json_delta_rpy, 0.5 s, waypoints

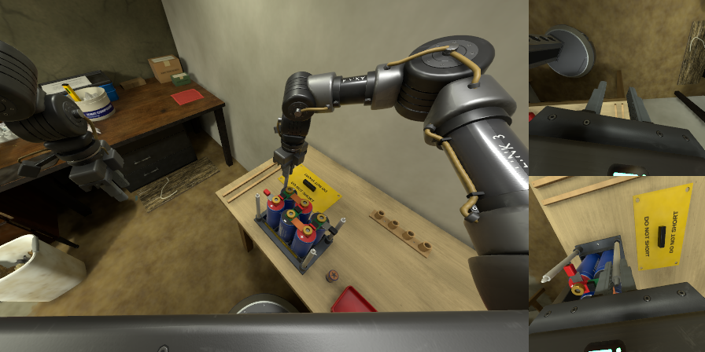R 547 -88 200, 1 0 -100, 64 -76 0, 13. L 404 371 297, 0 0 -100, 92 38 0, 37. Base. Camera 128 0 673, 65 -1 -76, -1 -100 0

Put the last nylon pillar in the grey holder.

{"right": {"position": {"x": 1.1, "y": -1.3, "z": -9.3}, "grip": 0.00}, "left": {"position": {"x": -0.2, "y": -0.6, "z": 0.3}}}
